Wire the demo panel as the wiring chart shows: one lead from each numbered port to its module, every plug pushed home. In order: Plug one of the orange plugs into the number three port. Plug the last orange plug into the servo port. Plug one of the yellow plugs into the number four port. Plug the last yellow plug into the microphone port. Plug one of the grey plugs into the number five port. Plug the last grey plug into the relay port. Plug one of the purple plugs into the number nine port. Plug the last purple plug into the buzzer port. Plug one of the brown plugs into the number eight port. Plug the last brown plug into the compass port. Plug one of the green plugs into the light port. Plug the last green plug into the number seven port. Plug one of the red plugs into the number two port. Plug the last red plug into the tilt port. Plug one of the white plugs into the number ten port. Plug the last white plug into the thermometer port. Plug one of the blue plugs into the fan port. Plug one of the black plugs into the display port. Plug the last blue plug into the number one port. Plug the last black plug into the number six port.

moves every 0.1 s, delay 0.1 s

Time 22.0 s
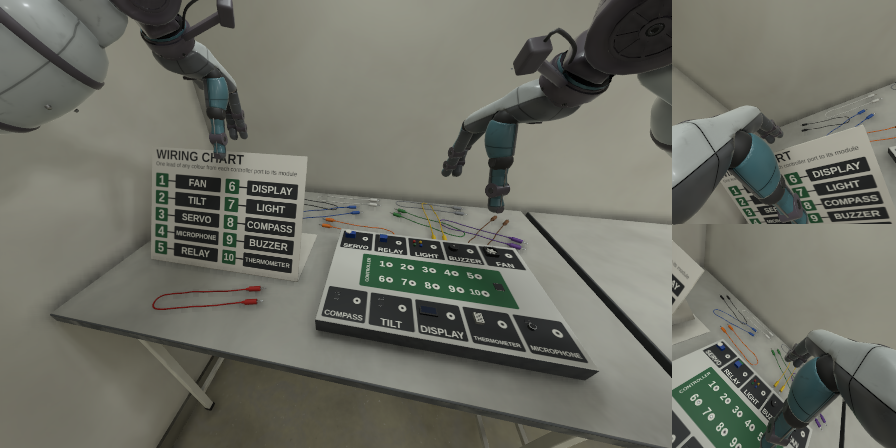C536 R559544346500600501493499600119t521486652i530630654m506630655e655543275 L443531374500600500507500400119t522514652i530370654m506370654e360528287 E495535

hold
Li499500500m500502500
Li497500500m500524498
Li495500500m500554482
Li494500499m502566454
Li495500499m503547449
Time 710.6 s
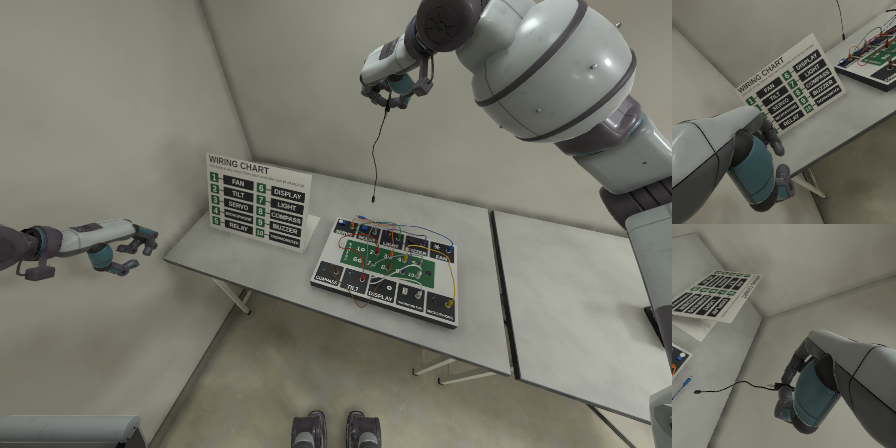C551 R528559395532582548417500555000t524543634i527568637m509556578e627561313 L372627326500600500466500406006t524461633i527423635m509446593e328548197 E500551

hold
hold
hold
hold
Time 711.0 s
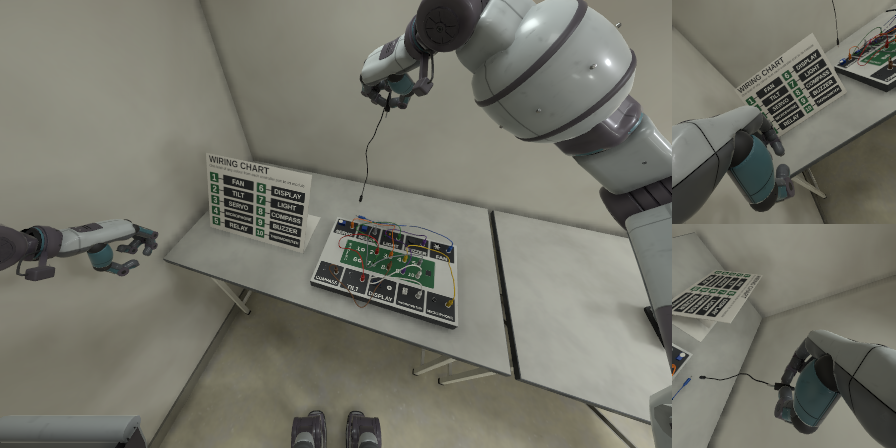C551 R528559395532582548417500555000t524543634i527568637m509556578e627561313 L372627326500600500466500406006t524461633i527423635m509446593e328548197 E500551

hold
hold
hold
hold
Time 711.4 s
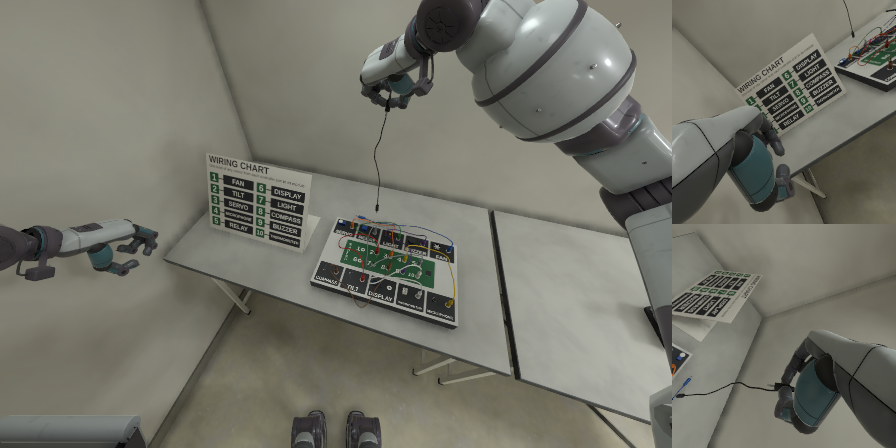C551 R528559395532582548417500555000t524543634i527568637m509556578e627561313 L372627326500600500466500406006t524461633i527423635m509446593e328548197 E500551

hold
hold
hold
hold
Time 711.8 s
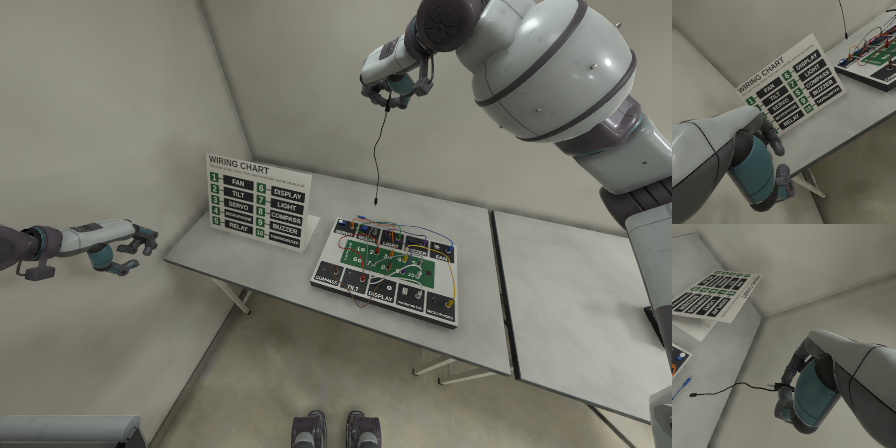C551 R528559395532582548417500555000t524543634i527568637m509556578e627561313 L372627326500600500466500406006t524461633i527423635m509446593e328548197 E500551

hold
hold
hold
hold
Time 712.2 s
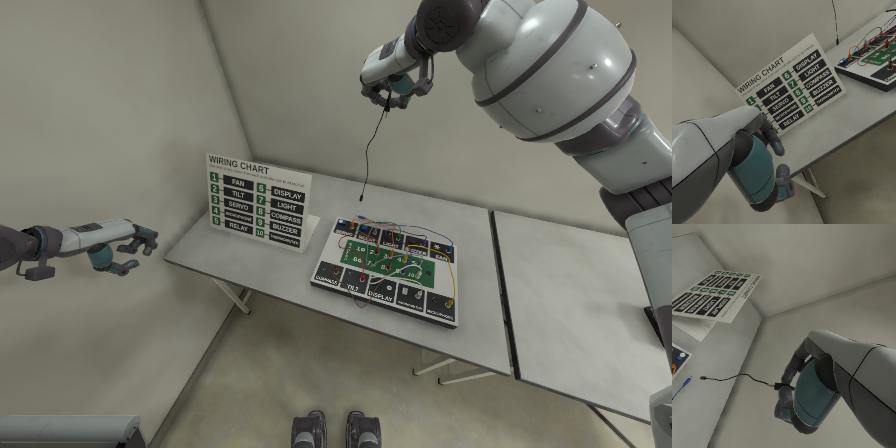C551 R528559395532582548417500555000t524543634i527568637m509556578e627561313 L372627326500600500466500406006t524461633i527423635m509446593e328548197 E500551

hold
hold
hold
hold
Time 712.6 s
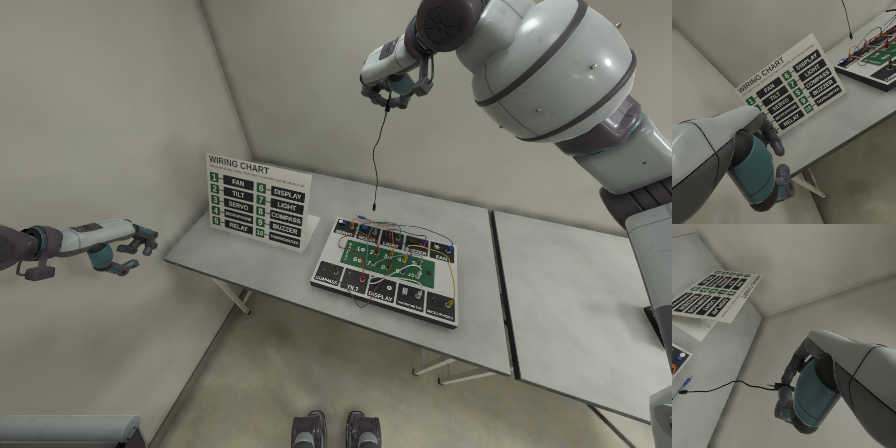C551 R528559395532582548417500555000t524543634i527568637m509556578e627561313 L372627326500600500466500406006t524461633i527423635m509446593e328548197 E500551

hold
hold
hold
hold
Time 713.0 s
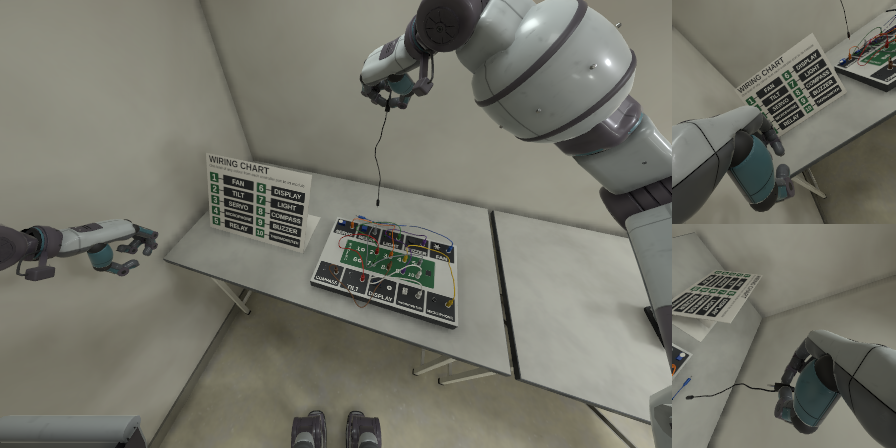C551 R528559395532582548417500555000t524543634i527568637m509556578e627561313 L372627326500600500466500406006t524461633i527423635m509446593e328548197 E500551

hold
hold
hold
hold
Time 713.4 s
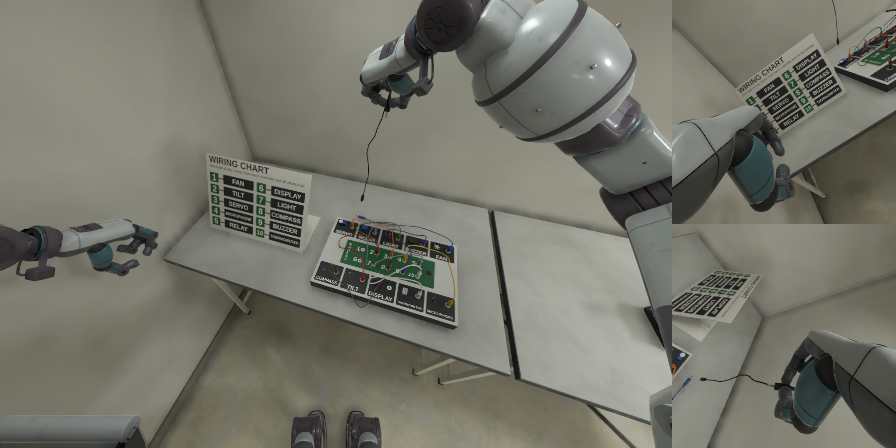C551 R528559395532582548417500555000t524543634i527568637m509556578e627561313 L372627326500600500466500406006t524461633i527423635m509446593e328548197 E500551

hold
hold
hold
hold
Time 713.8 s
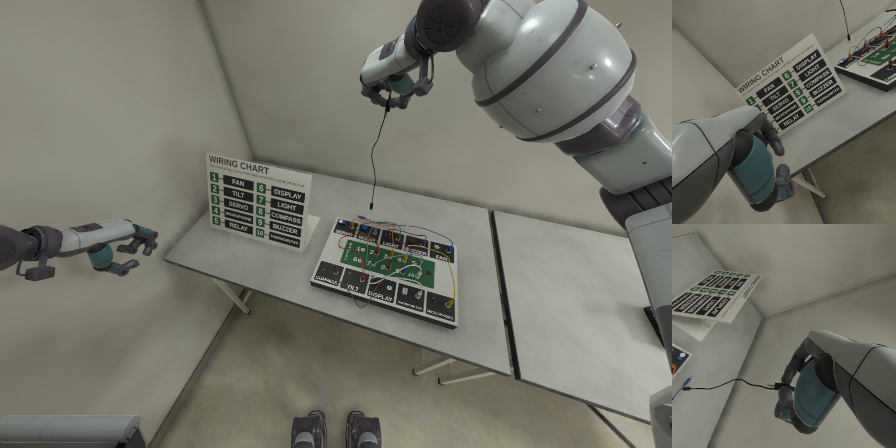C551 R528559395532582548417500555000t524543634i527568637m509556578e627561313 L372627326500600500466500406006t524461633i527423635m509446593e328548197 E500551

hold
hold
hold
hold
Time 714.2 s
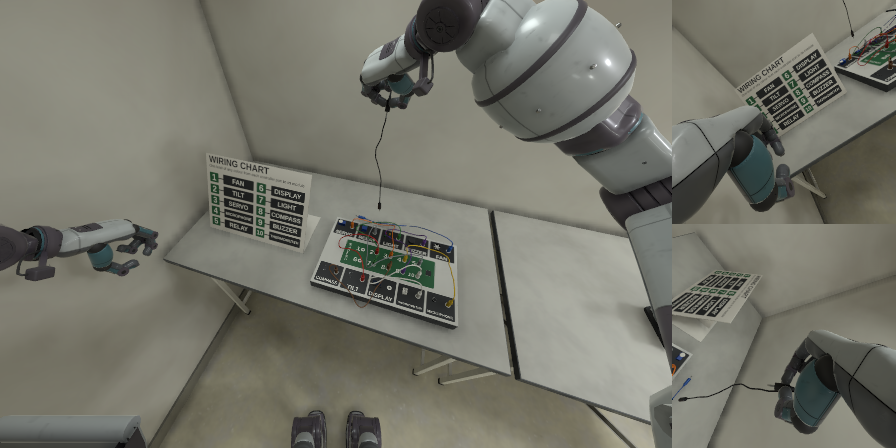C551 R528559395532582548417500555000t524543634i527568637m509556578e627561313 L372627326500600500466500406006t524461633i527423635m509446593e328548197 E500551

hold
hold
hold
hold
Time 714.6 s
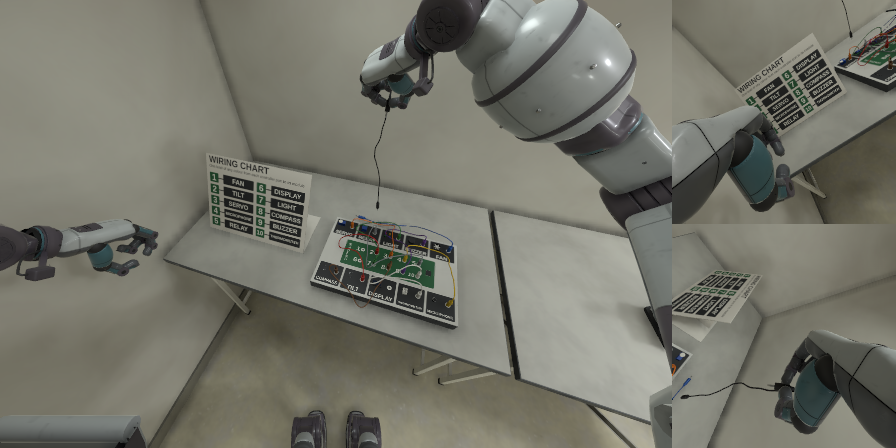C551 R528559395532582548417500555000t524543634i527568637m509556578e627561313 L372627326500600500466500406006t524461633i527423635m509446593e328548197 E500551

hold
hold
hold
hold
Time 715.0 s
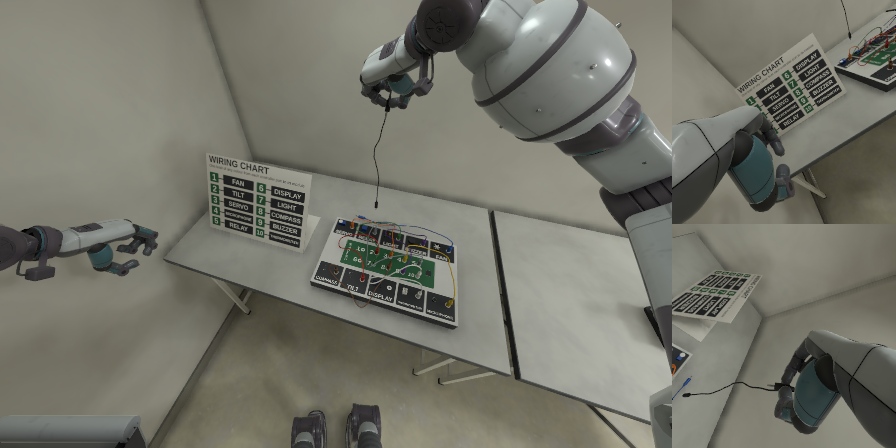C551 R528559395532582548417500555000t524543634i527568637m509556578e627561313 L372627326500600500466500406006t524461633i527423635m509446593e328548197 E500551

hold
hold
hold
B493502500
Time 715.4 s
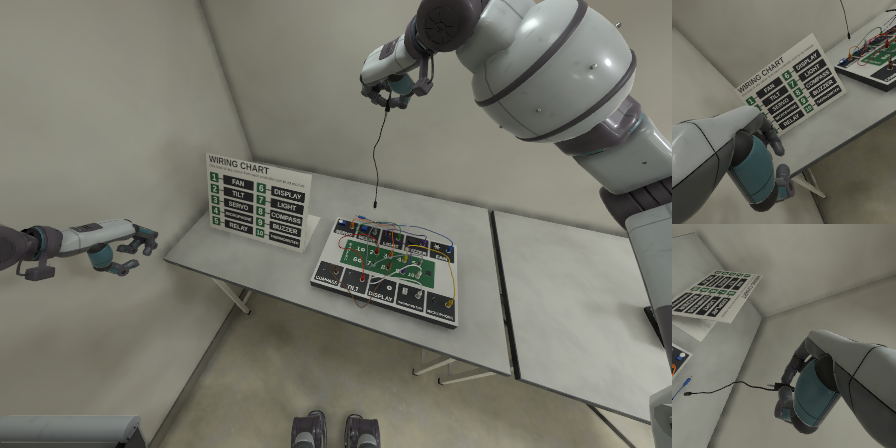C551 R528559395532582548417500555000t524543634i527568637m509556578e627561313 L372627326500600500466500406006t524461633i527423635m509446593e328548197 E500551

B480506500
B465512499
B452516499
B445518499
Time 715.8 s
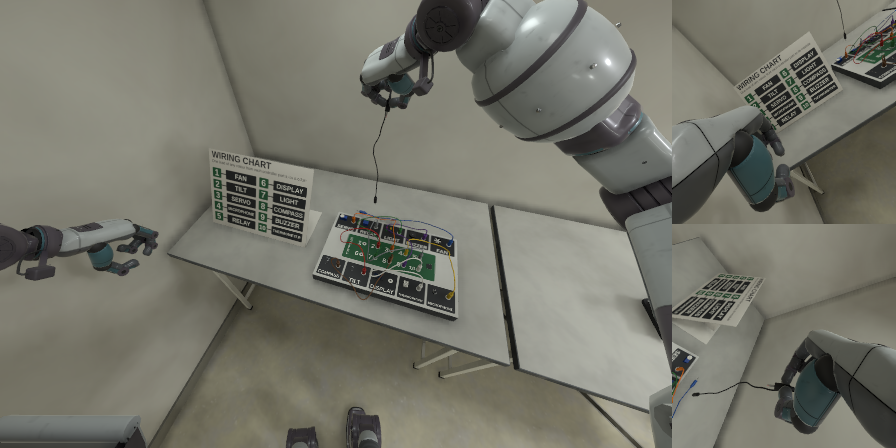C552 R528560394532582547417500555000t524543634i527568637m509556578e627561313 L372627325500600499466499406006t524461633i527423635m509446593e328548197 E500551

B443518499
B448517499
B458514499
B472509499
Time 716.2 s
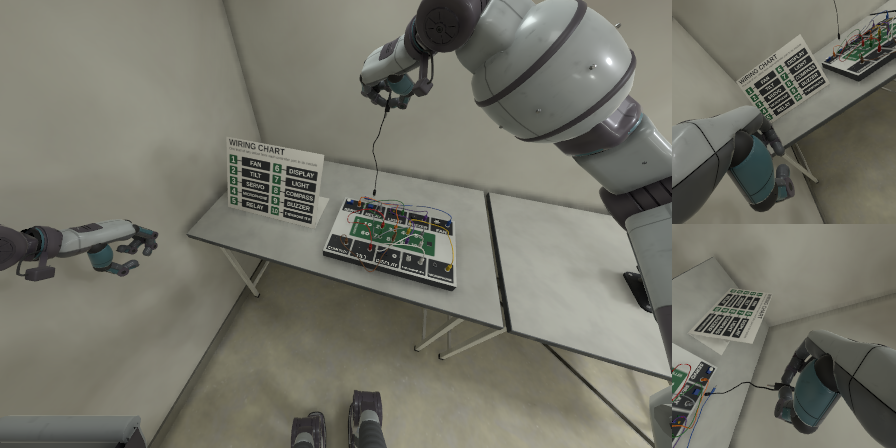C551 R528559395532581548417500555000t524543634i527568637m509556578e629561317 L372627327500600500466500406006t524461633i527423635m509446593e329548200 E500551

B487504499
hold
hold
hold
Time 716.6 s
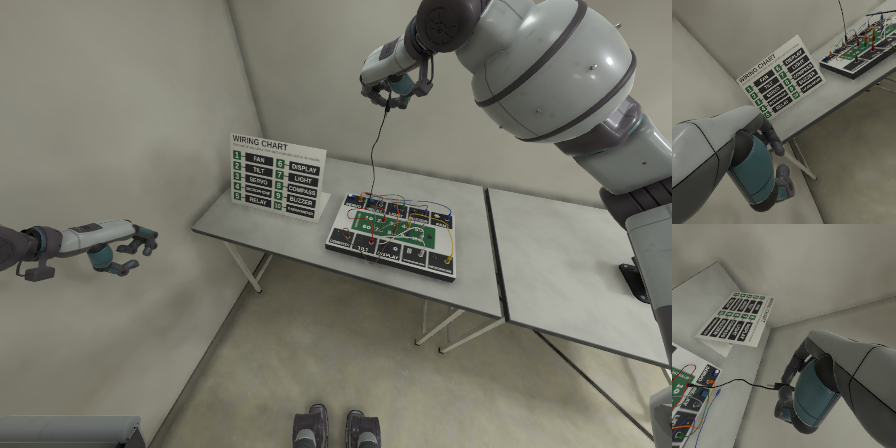C551 R528559395532581548417500555000t524543634i527568637m509556578e628561313 L372627326500600500466500406006t524461633i527423635m509446593e328548197 E500551

R500500500499500500500
hold
hold
hold
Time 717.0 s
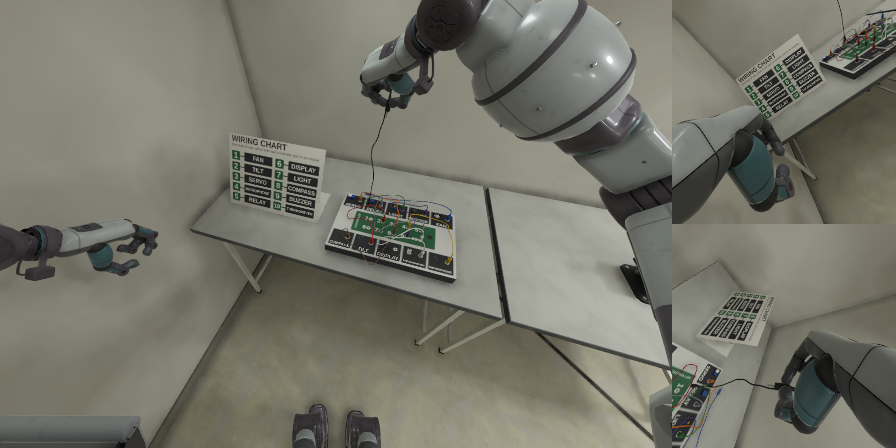C551 R528559395532582547417500555000t524543634i527568637m509556578e627561313 L372627326500600500466500406006t524461633i527423635m509446593e328548197 E500551

hold
hold
hold
hold
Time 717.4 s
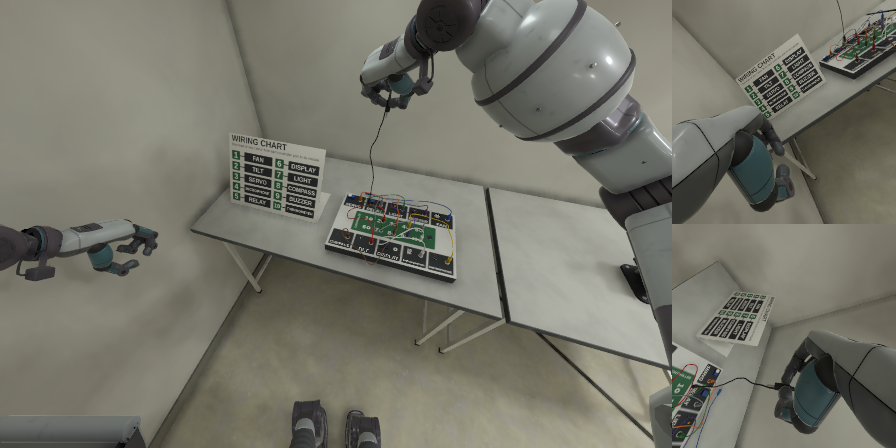C551 R528559395532582547417501555000t524543634i527568637m509556578e627561312 L372627326500600500466500406006t524461633i527423635m509446593e328548196 E500551

hold
hold
hold
R493501498
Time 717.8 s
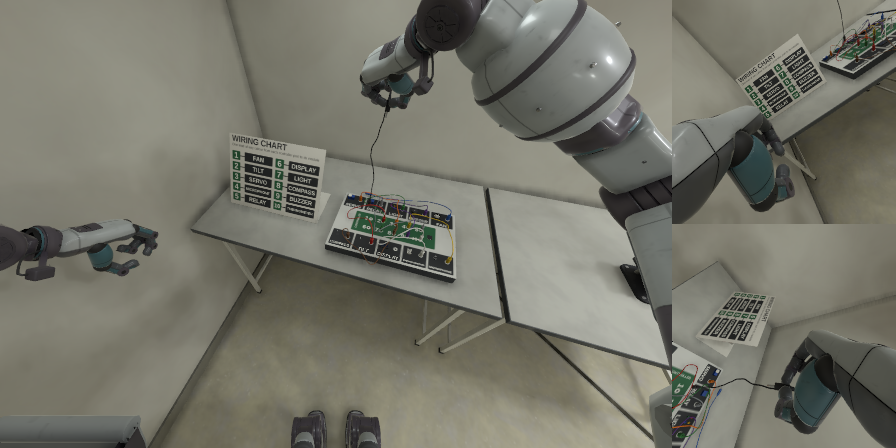C551 R528559395532582547417500555000t524543634i527568637m509556578e627561313 L372627326500600500466500406006t524461633i527423635m509446593e328548197 E500551

R484500494
R474500491
R468499489 L502501501
R461500486 L519502506501503500500
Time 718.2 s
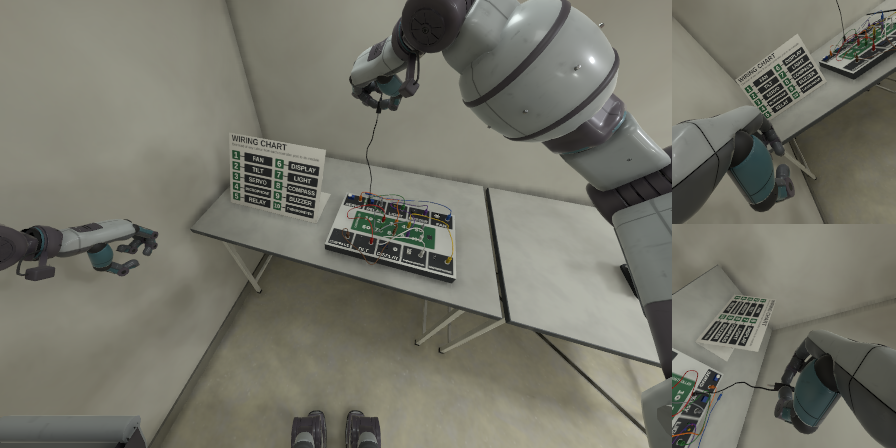C551 R521559392532582547417500555000t524543634i527568637m509556578e624561316 L372627326500600500466500406006t524461633i527423635m509446593e328548197 E500551

R457500485501501499500 L537503511502506500500
R455501485502502499500 L546503513503508500500
R455501485502502499500 L544503513504509500500e495498529
R455500483502501499500t501507497i502492496 L540502512505509500500e497501528
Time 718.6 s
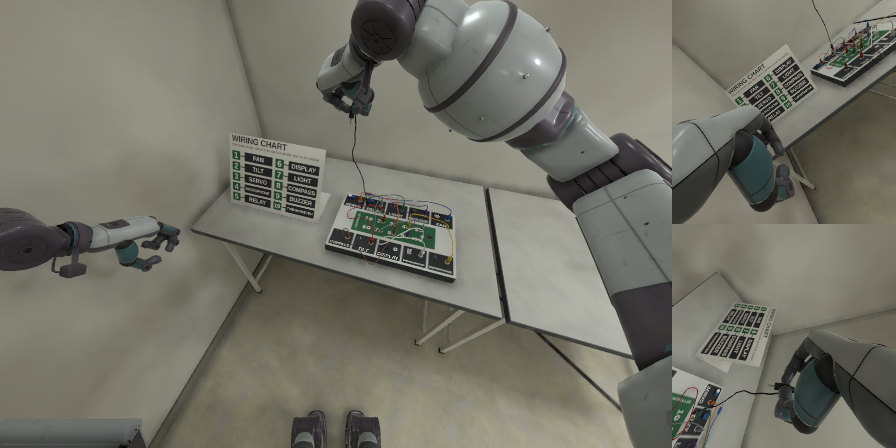C551 R504559386533581548418500557000t524543634i527568637m509556578e611561324 L387628330500600503458502409006t524461633i527423635m509446593e326547205 E500551

R454500482502501499500t501508496i502491495 L537502511505509500500
R454503482502501499500t500506497i501493496e460496519 L535503509505509500500
R454502484503502499500 L533501510506508499500
R455505485503502499500t500507497i501492496 L531502509507508499500
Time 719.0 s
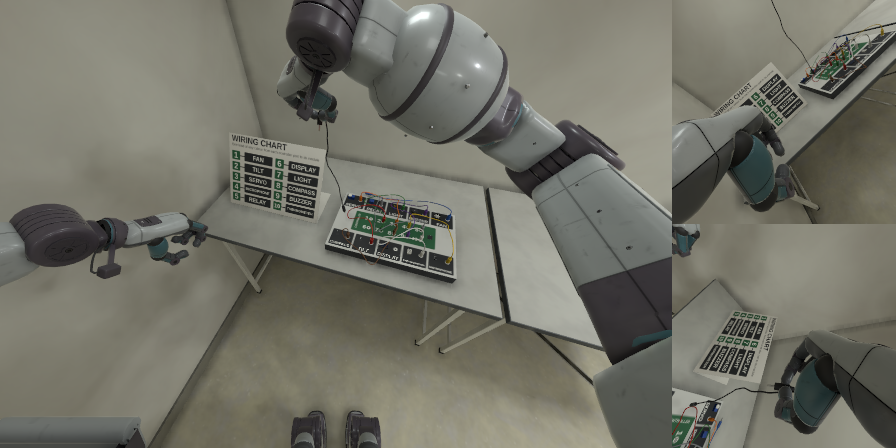C551 R485560379535579550419500558000t524543634i527568636m509556578e595560333 L402629335500600509447508416006t524461633i527423635m509446593e325546217 E500551

R456510484502502499500i501493496 L530503508507508499500
R458515484503502499500 L530502508508508499500
R462522486503502499500t501506497 L529501508508507498500
R474534490503502499500 L528503508508507498500
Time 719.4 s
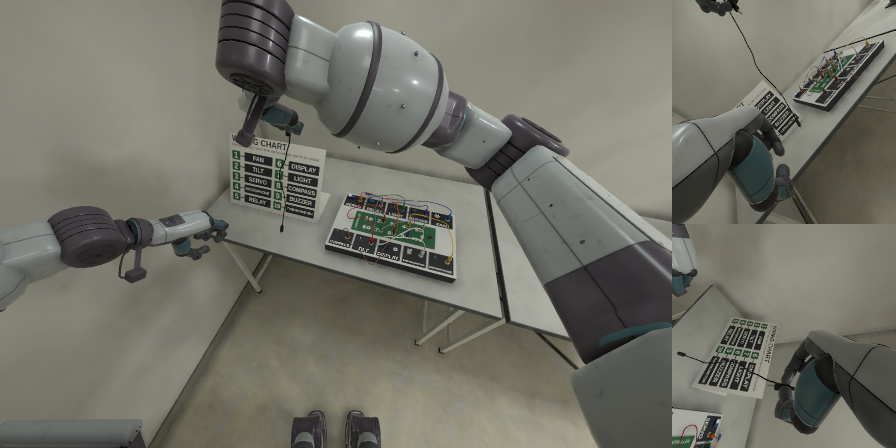C551 R468564373538577552421498561000t524543634i527568636m509556578e578560338 L415630339503598519438517423006t524461633i527423635m509446593e325545227 E500551

R487542495503502499500t501507497e492518498 L528502508508506498500
R498547498503502499500 L528502508509506498500
R506546499503502499500t501508496i502492495 L528501508509506498500
R513545498503502499500t500507497i501493496 L527502507509506498500
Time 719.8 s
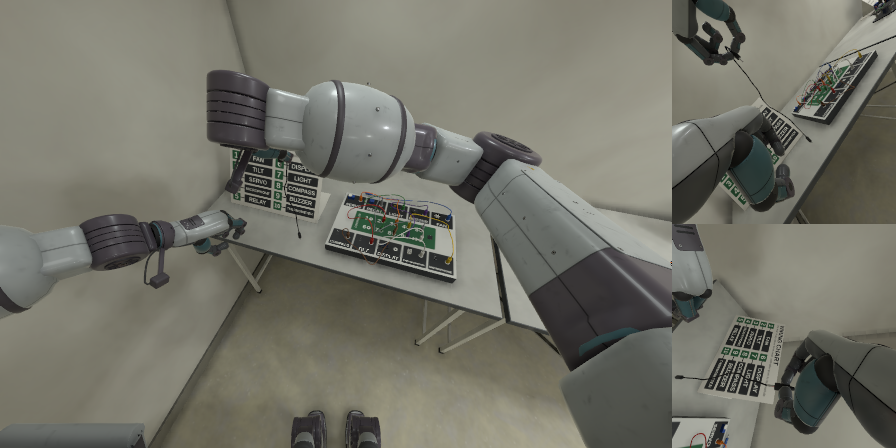C551 R463581371541574553423497564000t524543634i527568636m509556578e572567338 L426631343508595530432527432006t524461633i527423635m509446593e325544236 E500551

R520541498504502499500 L527501507510506497500
R529536498503502499500e530516488 L527502507510505497500
R535532497503502499500e535512486 L527502507510505497500
R539529497503502499500e537511485 L526501508511504497500
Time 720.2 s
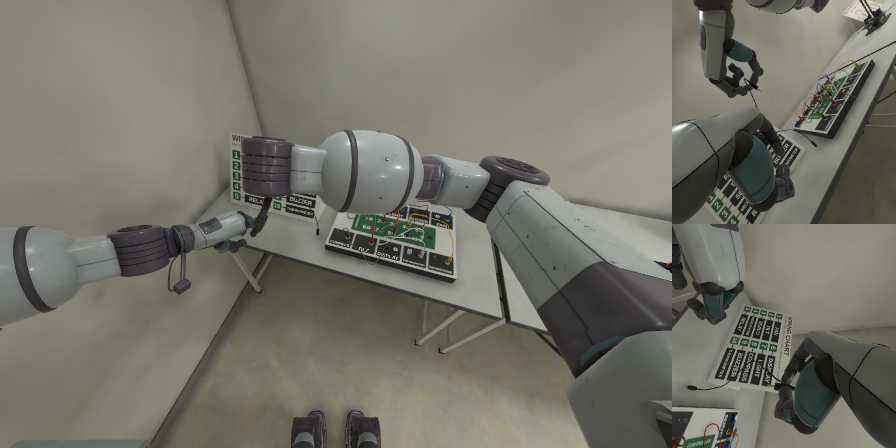C551 R472597370544571555425495566000t524542634i527568636m509556578e580576334 L438631346514590541428538441006t524461633i527423635m509446593e327546245 E500551

R540528497503503499500e537512483 L527502508511504496500
R541527497502503498500t501507497e537511482 L526503507511504496500
R540525497502503498500e537508480 L527501508512503496500
R540526497502503498500e537507479 L527502507512502496500
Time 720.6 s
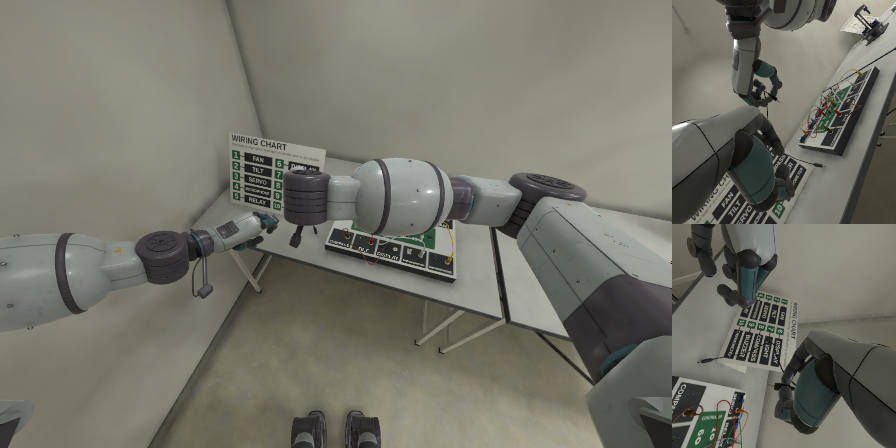C551 R489608369547568557427494568000t524542634i527568636m509556578e595581327 L449632350521582553428549452006t524461633i527423635m509446593e329553252 E500551

R541526497503503498500e537507477 L528502507512502495500
R541526497503503498500e537506476 L529502508512502495500
R541525497e536505475 L530502508512502495500
R541525497502502499500e536503474 L531503508512501494500
